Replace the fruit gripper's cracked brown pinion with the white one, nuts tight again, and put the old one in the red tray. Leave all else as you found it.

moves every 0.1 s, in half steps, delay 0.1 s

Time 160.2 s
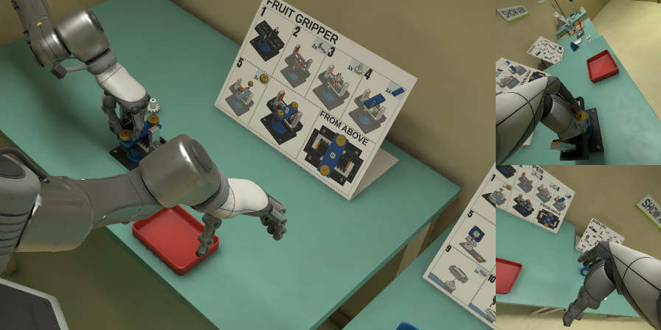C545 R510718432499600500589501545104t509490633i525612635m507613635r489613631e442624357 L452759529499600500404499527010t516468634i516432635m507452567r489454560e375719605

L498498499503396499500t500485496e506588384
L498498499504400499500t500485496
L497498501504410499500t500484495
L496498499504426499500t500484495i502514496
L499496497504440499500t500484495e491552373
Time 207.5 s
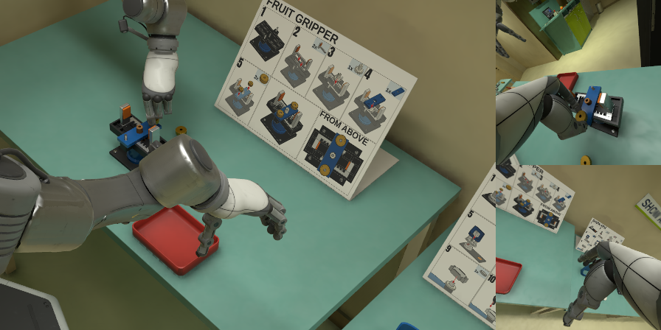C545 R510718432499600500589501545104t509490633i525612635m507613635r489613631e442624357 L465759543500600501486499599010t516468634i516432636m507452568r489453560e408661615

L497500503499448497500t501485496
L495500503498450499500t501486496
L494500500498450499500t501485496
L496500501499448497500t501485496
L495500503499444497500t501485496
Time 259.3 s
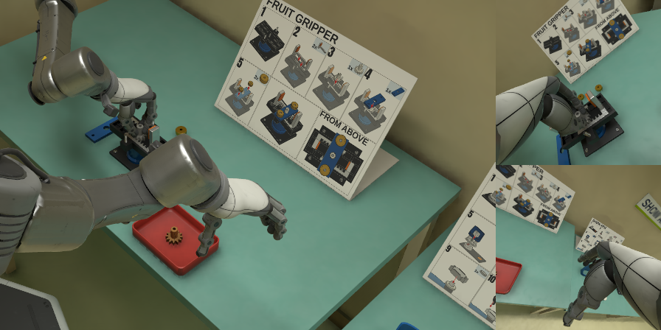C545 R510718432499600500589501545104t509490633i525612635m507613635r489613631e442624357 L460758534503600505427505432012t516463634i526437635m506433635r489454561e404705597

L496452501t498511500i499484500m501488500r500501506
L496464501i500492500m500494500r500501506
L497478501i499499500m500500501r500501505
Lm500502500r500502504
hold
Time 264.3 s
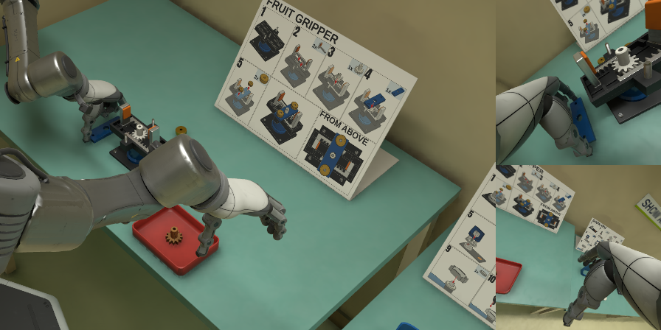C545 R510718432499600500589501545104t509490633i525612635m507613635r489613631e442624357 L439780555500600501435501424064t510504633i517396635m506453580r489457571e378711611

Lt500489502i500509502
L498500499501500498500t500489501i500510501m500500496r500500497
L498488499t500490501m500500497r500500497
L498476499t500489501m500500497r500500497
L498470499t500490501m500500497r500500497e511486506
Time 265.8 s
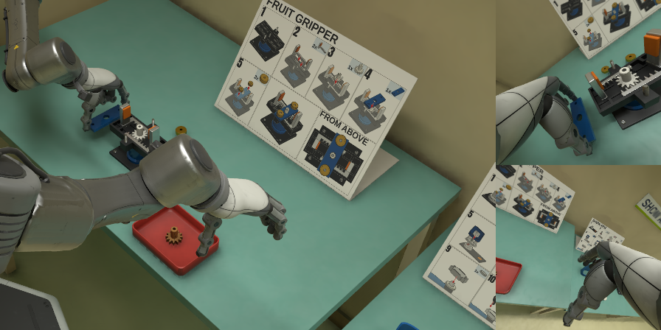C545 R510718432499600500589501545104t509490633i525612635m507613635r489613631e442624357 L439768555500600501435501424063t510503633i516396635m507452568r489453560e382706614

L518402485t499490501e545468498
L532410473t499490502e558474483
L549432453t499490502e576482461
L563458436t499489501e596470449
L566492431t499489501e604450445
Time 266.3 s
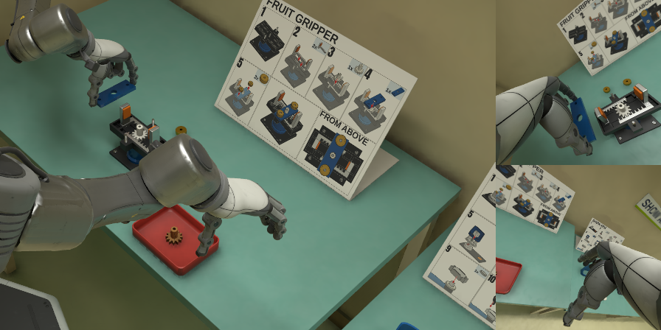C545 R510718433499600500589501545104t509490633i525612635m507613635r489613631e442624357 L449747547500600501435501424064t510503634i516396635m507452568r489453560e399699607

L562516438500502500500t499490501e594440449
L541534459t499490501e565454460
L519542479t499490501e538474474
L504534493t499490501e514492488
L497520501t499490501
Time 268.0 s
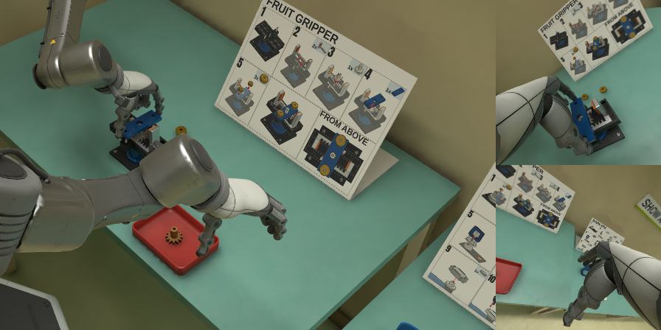C545 R510718432499600500589501545104t509490633i525612635m507613635r489613631e442624357 L461757535500600502435501424063t510503634i516396635m507452568r489453560e413691598

L497506501t499490501
L497506501t499490501
L497508501t499490501
L496510499t499490501
L496510499t499490501
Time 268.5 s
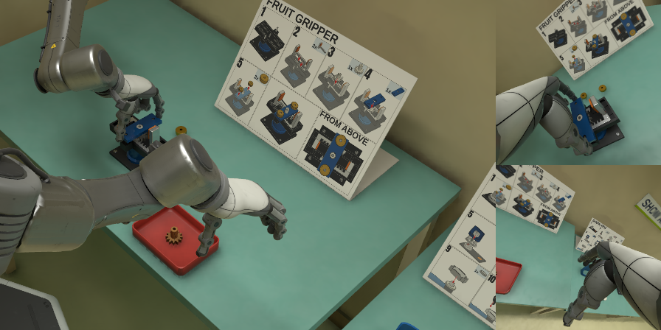C545 R510718433499600500589501545104t509490633i525612635m507613635r489613631e442624357 L461759535500600502435501424063t510503634i516396635m507452568r489453560e413692597

L497508501t499490501i501510502
L497508501t499490501
L497508501t498490501
L498508499t499490501
Lt499490501
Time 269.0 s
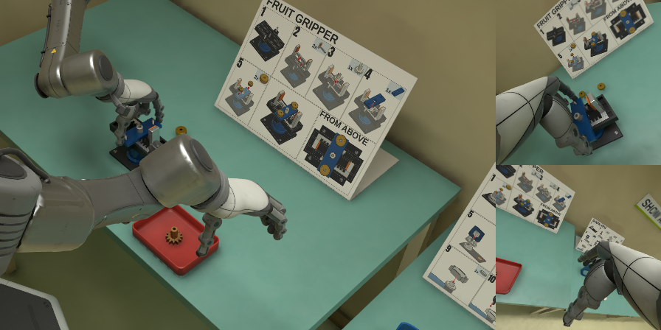C545 R510718433499600500589501545104t509490633i525612635m507613635r489613631e442624357 L461762535500600502435501424063t510503634i517396636m507452568r489453560e413694597

Lt499490501i500510501
Lt499490501
L497500501t499490501
Lt499493501i500507501
Lt500497500i500502500
Lt500501500i500499500
hold
L498500499500502500500t500501500i500499500
L496498499t500501500
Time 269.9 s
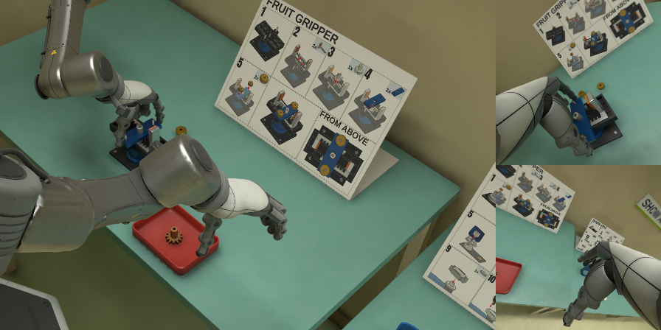C545 R510718432499600500589501545104t509490633i525612635m507613635r489613631e442624357 L461762535500600501434501425066t510505633i517394635m507452568r489453560e412694597

L496494501t499503500i500497500
L497480503t499505499i500494499m500501504r500502503e508484502
L497466503m500501506r500503507
L497462501t500502500m500500506r500503507
L497468501t500501500m500500507r500502507
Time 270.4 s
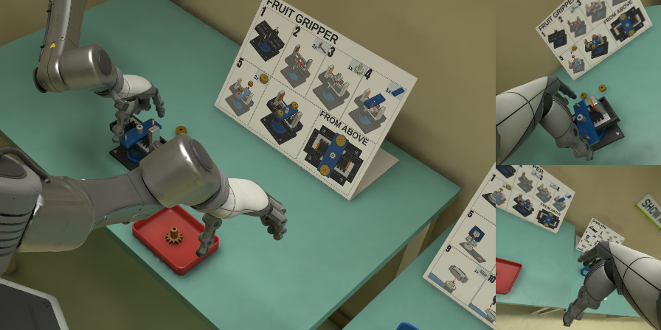C545 R510718432499600500589501545104t509490633i525612635m507613635r489613631e442624357 L460757535500600501434501425074t509510633i517388634m507453573r489456566e413690598

L497480501m500500506
Lm500501505r500500503
hold
hold
Lr500500501
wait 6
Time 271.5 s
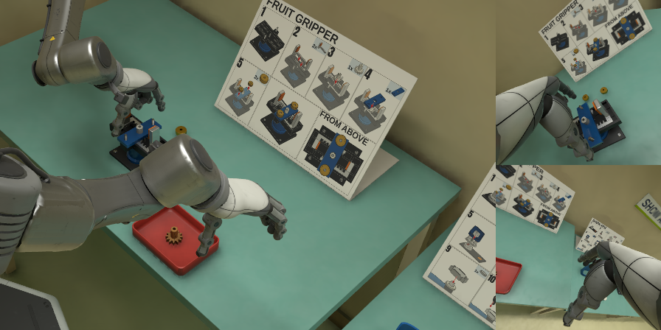C545 R510718432499600500589501545104t509490633i525612635m507613635r489613631e442624357 L460754535500600502434501425074t509510633i517388634m507453580r489457571e414690598

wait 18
L506480502500502500500t501494501i499509501
L518462504500504500500t501490501i499512501
L534458505500510500500t502488501i500513501e515458507
L548466507500516500500t502489500i500511500e517452507
L558474510500518500500t502490500i500511500
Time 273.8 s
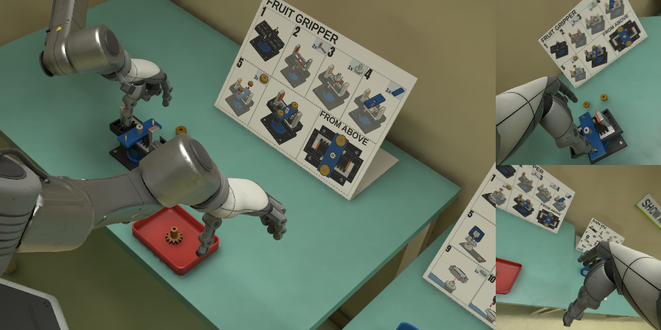C545 R510718432499600500589501545104t509490633i525612635m507613635r489613631e442624357 L468747536500600502429501430053t511497634i516403635m507453580r489457571e416682600

L560482511498520499500t502490500i500511500
L562490510498520499500t502489500i500511500
L558500510498520499500t502490500i500511500e509478499
L553516511499518497500t502490500i500506500
L547532511499516497500t501492500i500505500
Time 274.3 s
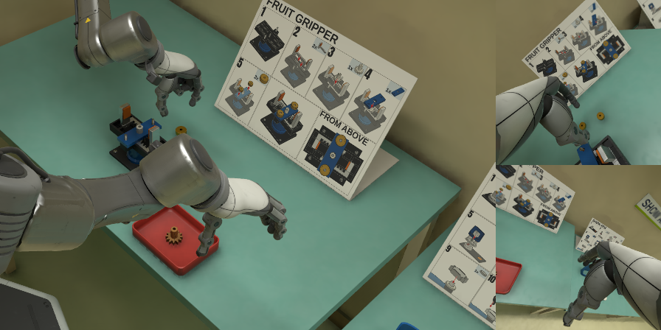C545 R510718433499600500589501545104t509490633i525612635m507613635r489613631e442624357 L484747538499600501418500443029t513482634i516419635m507453580r489457571e418676600

L534546511499512497500t499503500i500501500
L522554511499510497500t500500499i501507499m500500499r500500498
L515560507499508497500t500501500i500501500m500500501r499500500e497530489
L510562501t501496500i500502500r500500501e499532483
L506564500500502500500t501496501r500500501e499538479
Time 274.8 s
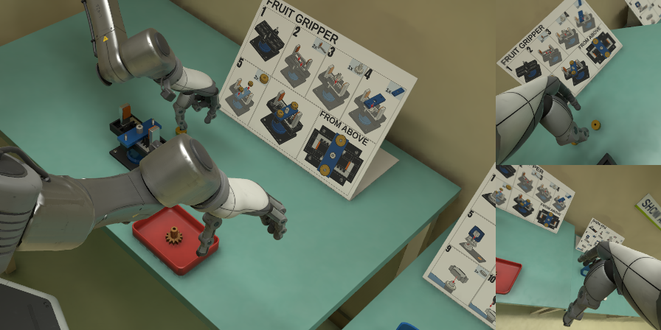C545 R510718433499600500589501545104t509490633i525612635m507613635r489613631e442624357 L491761540499600501413500451025t514479634i517423635m507454580r489457571e418682597

L504562499500502500500t500499500e496540480
L499554502t500495499i500505499m500500498r500500498e494534486
L495540503t500498500i499500500m500499500r500500499e495526490
L495522503t500497500i500501500
Lt500494499i501505499m500500498r500500498
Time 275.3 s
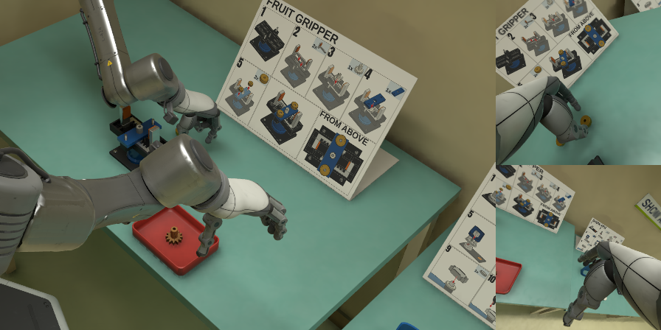C545 R510718433499600500589501545104t509490633i525612635m507613635r489613631e442624357 L492774540499600501413500451020t514475634i516424635m507453580r489457570e417690594

L497502501t500501500i500499500m499500500r500500501
Lt500502500
hold
Lm500500501
hold
L496502501
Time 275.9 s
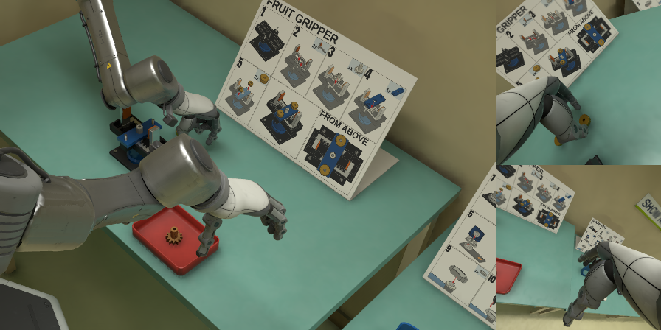C545 R510718433499600500589501545104t509490633i525612635m507613635r489613631e442624357 L492774540499600501413500451021t514475634i516424635m507453580r489457571e417690594

L496508501
L496514501
L496518501
L496518501
L496512501
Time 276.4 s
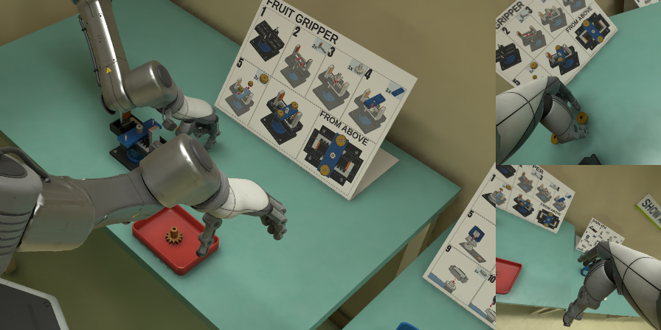C545 R510718433499600500589501545104t509490633i525612635m507613635r489613631e442624357 L491778540499600501413500451021t514475634i516424635m507453580r489457571e416693593

L497506501
L498502499
hold
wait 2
Lt501497500i500502500
Lt501496500i500503500
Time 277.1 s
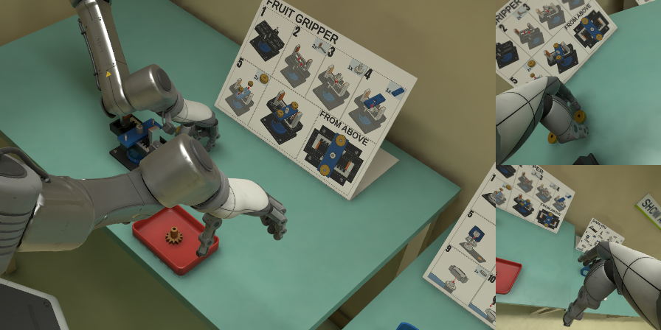C545 R510718433499600500589501545104t509490633i525612635m507613635r489613631e442624357 L491779540499600501413500451020t514475634i516424635m507453580r489457571e416694592

L497498501i500503500
Lt501497500i500504500
Lt501497500
L497500501i499504500
Lt501498500i500504500
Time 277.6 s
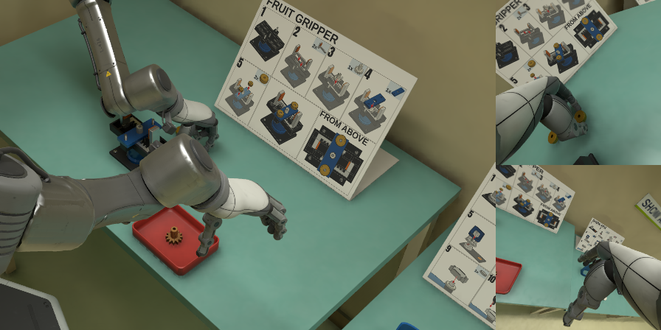C545 R510718433499600500589501545104t509490633i525612635m507613635r489613631e442624357 L491780540499600501413500451013t515469634i516428635m507453580r489457571e416694593

L497498501500502500500t500497500i500504500
Li500499500
Lt500497499i501505499m500500499
L498486499t500491498i501511497m500500497r500500497
L500470500t501487496i502516495e507480504
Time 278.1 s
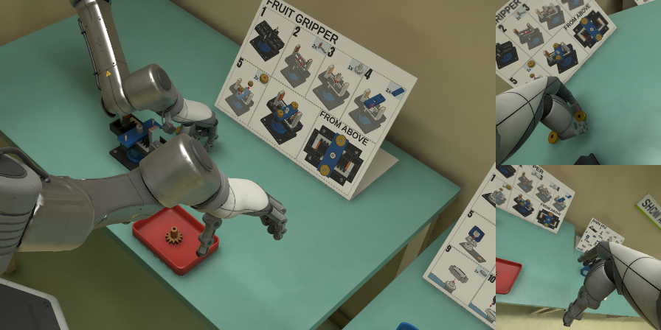C545 R510718433499600500589501545104t509490633i525612635m507613635r489613631e442624357 L491779540499600501412500452011t515468634i517430635m507453579r489457571e416693593

L500466500t501488497i502512497m500500496r500500497e509476505
L497472501500498500500t501492498i501507498m500500497r500500497e507482504
L496484501t500494499i500505499m500500497r500500497
L497492501t500494499m500500497r500500497
Lm500500497r500499497
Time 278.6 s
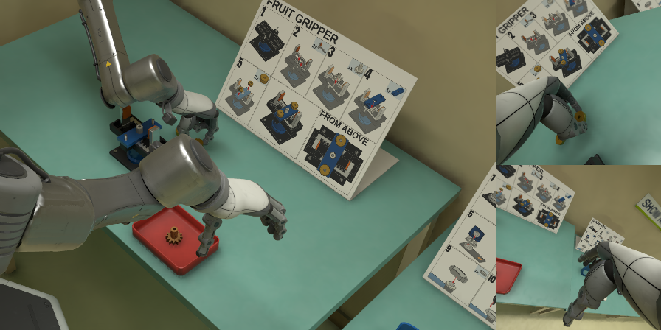C545 R510718433499600500589501545104t509490633i525612635m507613635r489613631e442624357 L491773540499600501413500451011t515469634i516431635m507453574r489457566e417690594

Lm500500497r500499497
L496494501
L489478503500492500500m500499498r500499498
L477458505500478500500
L452442506500456500500t501493498i501507498m500499498r500499499e499494504
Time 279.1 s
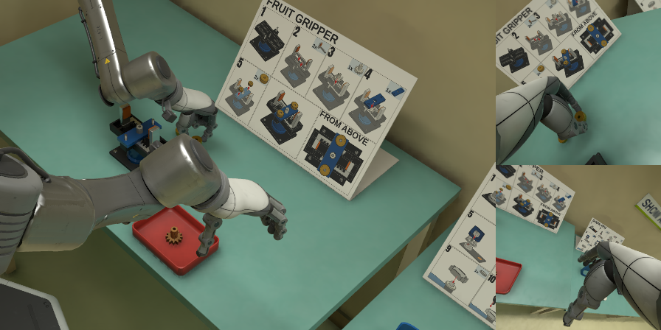C545 R510718433499600500589501545104t509490633i525612635m507613635r489613631e442624357 L489769541499600501416500445011t515468634i516431635m507452570r489455562e417689596

L429432506500434500500t501491498i502509498r500499499e499504497
L416430506500420500500t501489497i502510497m500500498e500518487
L416436506501416503500t501488497i502512497e512502483
L427458506503428503500t501487496i501513496e523482482
L447480502503446503500t501485496i501514496e526474483
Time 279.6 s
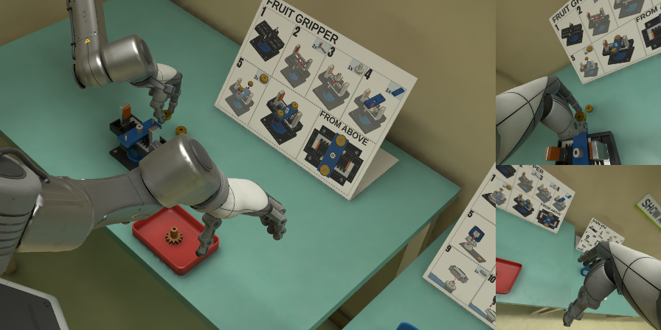C545 R510718432499600500589501545104t509490633i525612635m507613635r489613631e442624357 L471753543501600499467500405010t516468634i517432635m507452568r489454561e417688595

L470502501503468503500t501485496r500499499e521478486
L489510501t501486496i502514496e514486488
L496508501t501488497i502512497e509492492
L496502499499500502500t501490497i502511497
Lt500495499i501506499
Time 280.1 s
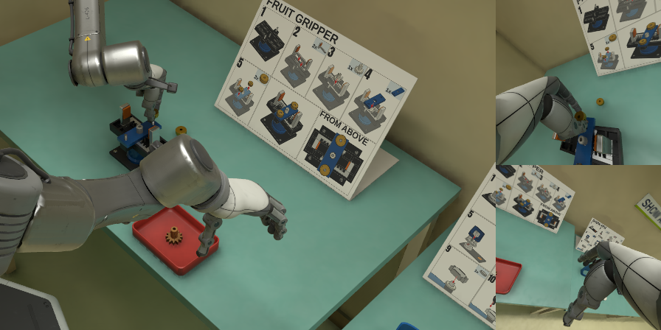C545 R510718433499600500589501545104t509490633i525612635m507613635r489613631e442624357 L467755543499600500481500402010t516467634i517431635m507452568r489453560e420685593

L497498501t500495499r500501501
Lm500500501
Li501507498
hold
L498500499
L498502499
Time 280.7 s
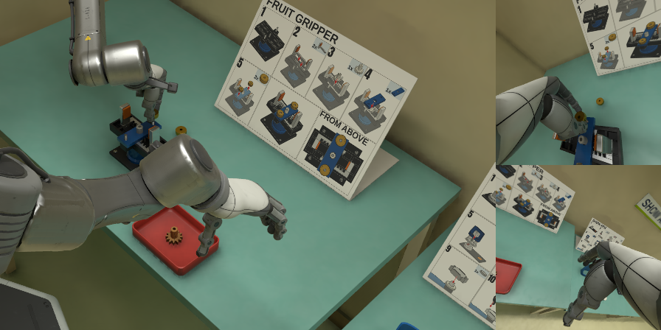C545 R510718433499600500589501545104t509490633i525612635m507613635r489613631e442624357 L467755543499600500481500402011t515468634i517431635m507452569r489454561e420685593

L498504499
L498506499
L498510499
L498510499
L498510499
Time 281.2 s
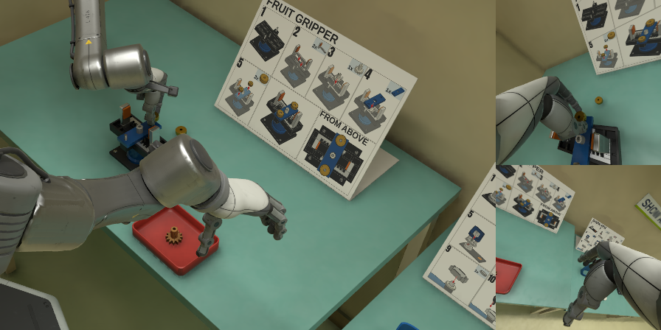C545 R510718433499600500589501545104t509490633i525612635m507613635r489613631e442624357 L467757542499600500481500402011t515468634i517431635m507452569r489454561e420687592

L497510501
L497506501
Lt501492498i501508498
L497498501t501491497i501509497
Lt501490497i501510497m500500499
Lt501490497
Lt501490498r500499499
Lt501490498
hold
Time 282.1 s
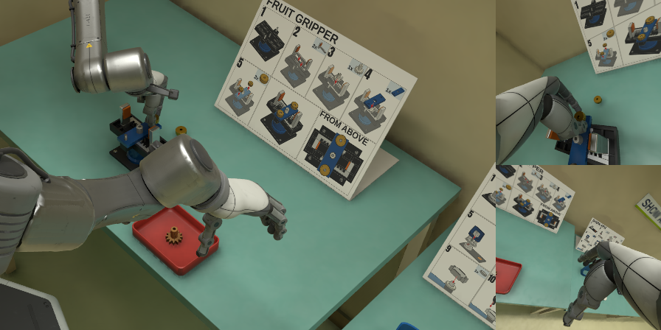C545 R510718432499600500589501545104t509490633i525612635m507613635r489613631e442624357 L468758542499600500481500402010t516468634i516431635m507452568r489453560e420687592

L496500501t501494499i501505499
L493500502r500501501
L493500502500508500500m500500501
L495500503500538500500t501492498i500508498
L495500503500570500500t501491497i501509497
L494500504500594500500t501489497i501511497m500500499e484438556
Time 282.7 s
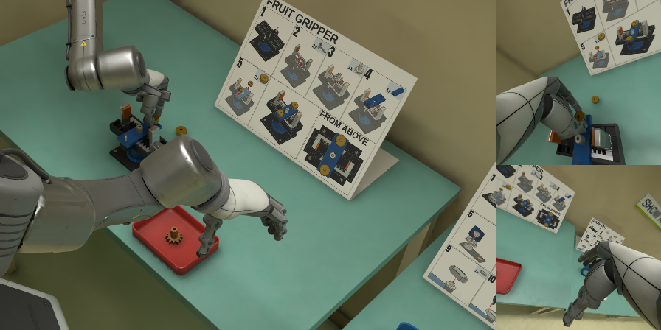C545 R510719432499600500589501545104t509490633i525612635m507613635r489613631e442624357 L467759542499600501456500410010t516468634i516431635m507452569r489454561e418683596

L494500504498606499500t502488497i502512497r500499499
L494498504498612499500t502486496i502513496e463432568
L494498504498612499500t502485495i502513496m500499500
L496500505498612499500t502485496e456436559
L498500506498612499500t502485496
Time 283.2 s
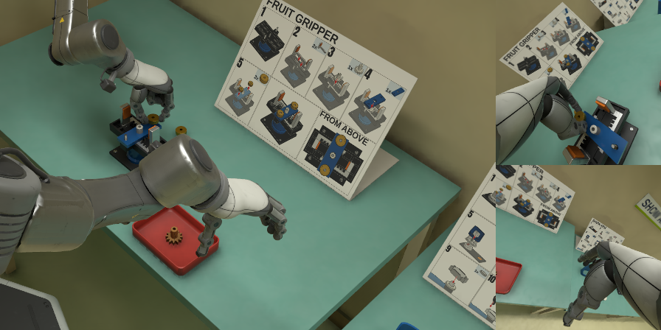C545 R510718432499600500589501545104t509490633i525612635m507613635r489613631e442624357 L466759541500600502401500488010t516468634i517432635m507451568r489453560e410666612

L498498506498612499500e472434535
L498498508498612499500
L500500506497612501500
L500500506497612501500
L503498505497612501500
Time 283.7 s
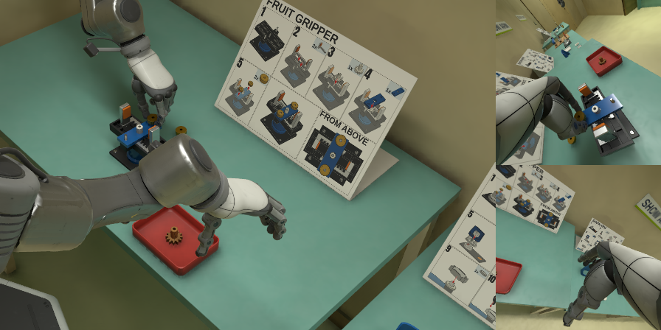C545 R510718432499600500589501545104t509490633i525612635m507613635r489613631e442624357 L464759542501600501439500579010t516468634i517432635m507451568r489453560e410651614

L503498505497612501500
L503498503500612500500e565492429
L503498503500612500500
L502496501500612500500e554534431
L502496501502612501500e551544428
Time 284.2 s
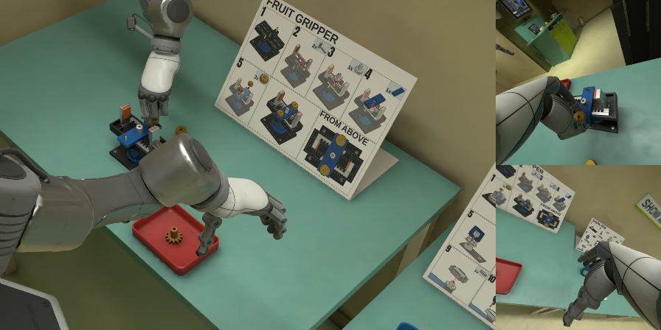C545 R510718433499600500589501545104t509490633i525612635m507613635r489613631e442624357 L464759544502600499536501593010t516468634i517432635m507451568r489453560e424649598

L502498501502612501500e551544420
L503496499504612501500
L501496498504612501500
L499496496502612501500e538512414
L497496495502612501500e525520435
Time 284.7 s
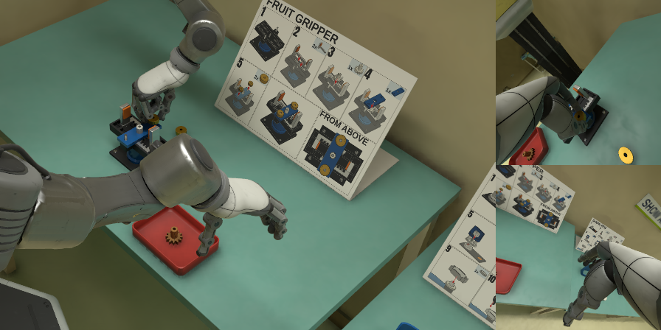C545 R510719433499600500589501545104t509490633i525612635m507613635r489613631e442623357 L466759545501600498598500518010t516467634i517431635m507451568r489453560e435654578

L497498495502612501500e517518449
L497498495502612501500
L497498495503610499500
L496498494503604499500e511478466
L496496494502590501500
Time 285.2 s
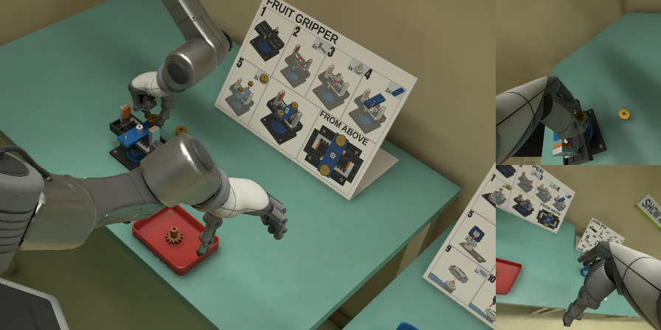C545 R510718432499600500589501545104t509490633i525612635m507613635r489613631e442624357 L467759544500600499568499427010t516467634i517431635m507451568r489453560e439651568

L495498496502554501500e504492487
hold
hold
hold
L496498501
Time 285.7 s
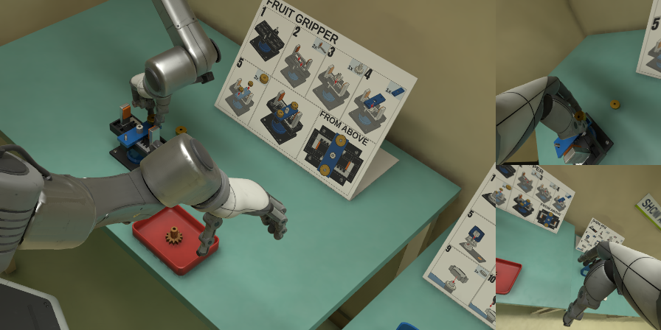C545 R510718433499600500589501545104t509490633i525612635m507613635r489613631e442623357 L467759544499600500549500413010t516467634i517431635m507451568r489453560e439650566

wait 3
Lt502488496i502512497
L494498498t501495499i501505499
L492498498t500501500i500499500
L494498498500492500500
L494494498500462500500i500499500
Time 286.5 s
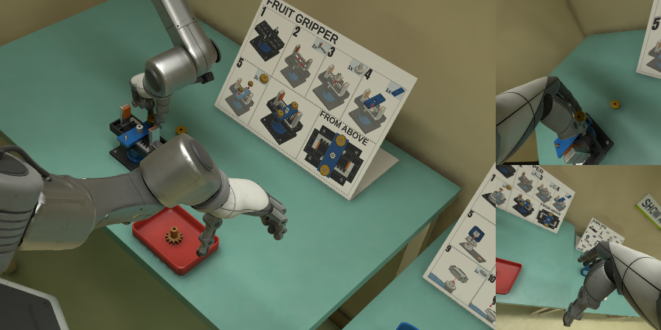C545 R510718433499600500589501545104t509490633i525612635m507613635r489613631e442623357 L467759543499600500550500413012t515469634i517430635m507451568r489453560e439650567

L496488499500428500500t500501500
L497486501500404500500t500502500i500499500
L497490503498390499500i500498500
L497494503498384499500
L497496503498384499500t500502500m500501505r500502505
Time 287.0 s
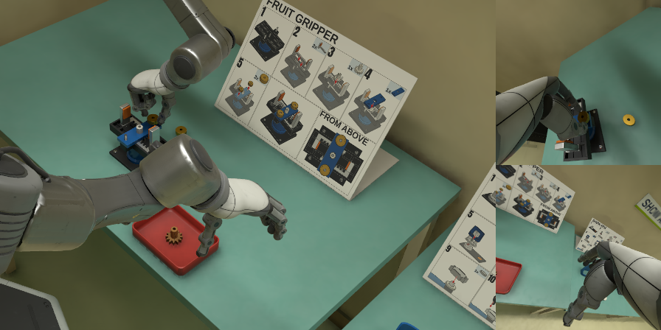C545 R510718433499600500589501545104t509490633i525612635m507613635r489613631e442623357 L466756544500600500596500473015t515470634i517427636m507451568r489453560e435659577

L497498503498384499500m500502508r500503507e464530572
L497500503498382499500m500502508r500502508
L497498501498382499500i499500500m500501507r500501506
L497496503498384499500m500501504r500501504
L497496503499382497500m500500502
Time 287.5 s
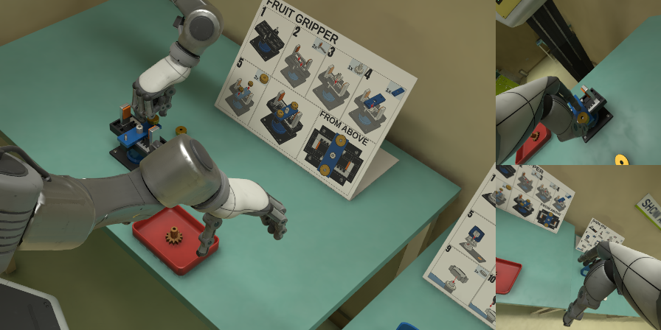C545 R510718433499600500589501545104t509490633i525612635m507613635r489613631e442623357 L465756544500600501569500573016t515472634i516426636m507454578r489456569e422664599

L497498501497382497500m499499502r500500501e431490583
L499498502497382497500r500500501
L497498501499384497500
L496496501499390497500
L496496499497400497500
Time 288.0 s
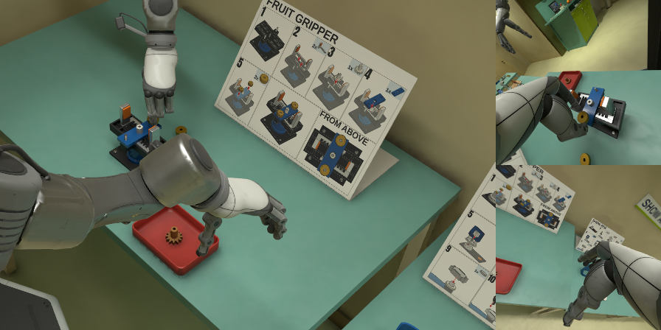C545 R510718433499600500589501545104t509490633i525612635m507613635r489613631e442624357 L465756543499600502469498595016t515472634i516426636m506453580r489457571e409654614

L499496497497412495500
L497496497499420497500
L496496499501422498500e553430435
L497496501501424498500e537470451
L496498505503422497500e520506477
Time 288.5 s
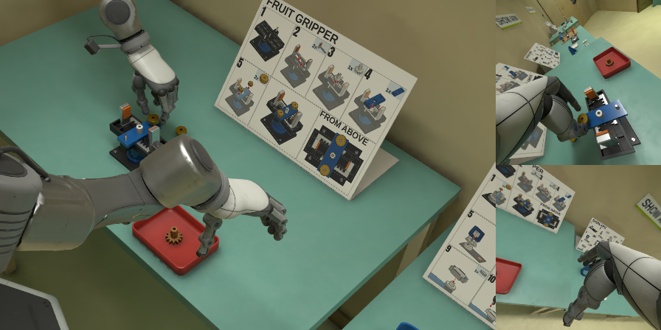C545 R510719432499600500589501545104t509490633i525612635m507613635r489613631e442623357 L466756541499600499410500545017t515472634i516426636m506453580r489457571e419637603

L494500506505416497500e509540497
L492500504504408499500e504572506
L493500502504402501500e515582492
L494500500504394501500e532570460
L494500498504390499500e542556440
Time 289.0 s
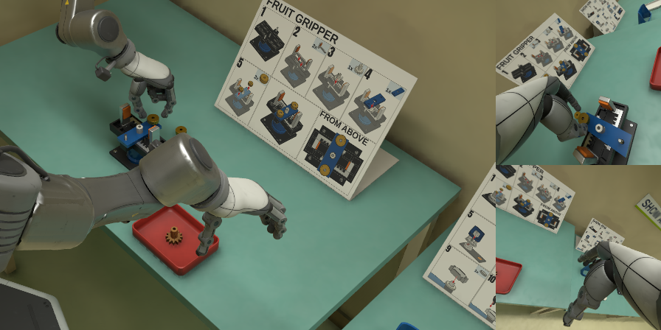C545 R510718433499600500589501545104t509490633i525612635m507613635r489613631e442624357 L466756542499600499407499463017t515472634i516426636m506453580r489457571e422652601

L496502499504396499500e538550441
L496506499504406499500e530550447
L496510499504416501500
L496510499504430501500e517540461
L496506499502458501500e514520471
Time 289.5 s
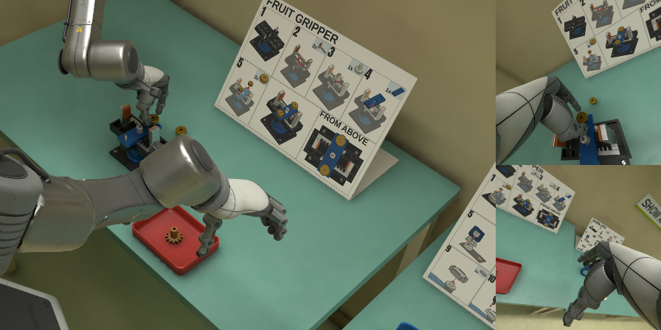C545 R510718432499600500589501545104t509490633i525612635m507613635r489613631e442624357 L467758543499600499469499405017t515472634i516426636m506453580r489457571e429665589

hold
hold
hold
Lt500499500i500503500
L497500501t500496500i500506500
L497500501502502501500
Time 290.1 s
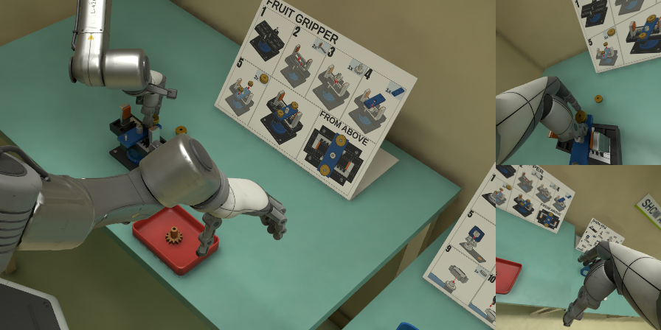C545 R510718433499600500589501545104t509490633i525612635m507613635r489613631e442623357 L467759543499600500481500402016t515472634i516427636m506453580r489457571e429665588

Lt501496500i501506500
L497498501501504498500t500499500i500503499
L497498501499510497500t500494499i501508498m500500499r500500499
L497498501500536500500t501488497i502514496m500500496r500500497
L498496499500568500500t501484496i502516495
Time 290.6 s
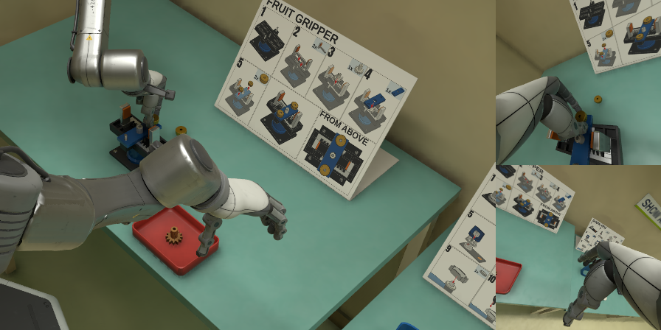C545 R510718433499600500589501545104t509490633i525612635m507613635r489613631e442624357 L467759543499600501474500403011t515469634i516432636m506453580r489457571e429664589

L497498501500592500500t501485495m500500497r500500497e484456537
L497498501498602499500t502483495i503516495m500500497r500500497
L496496501498606499500t502483495m500500497r500500497e465456556
L496498501498604499500t502483496m500500497r500500497
L496498501498600499500t501484496m500500497r500499497e450480564
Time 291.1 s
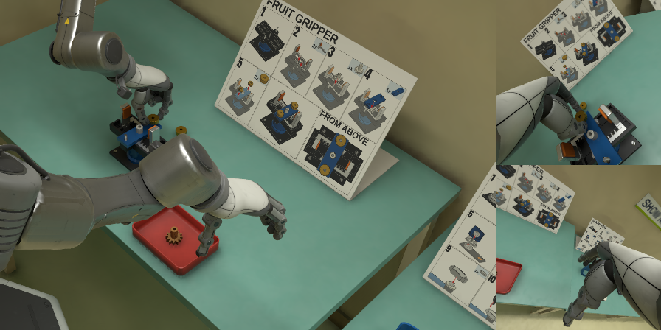C545 R510718433499600500589501545104t509490633i525612635m507613635r489613631e442623357 L466759542500600502409500458010t515468634i517432636m507452574r489457566e422653601

L497498501497598501500t501484496m500500497r500499497
L497498501496592501500t502484495m500500497r500499497
L497498501496590499500t502484495m500500497
L496500501498588499500t502484495m500500497r500499498
L496498501497588501500t502484495m500499498
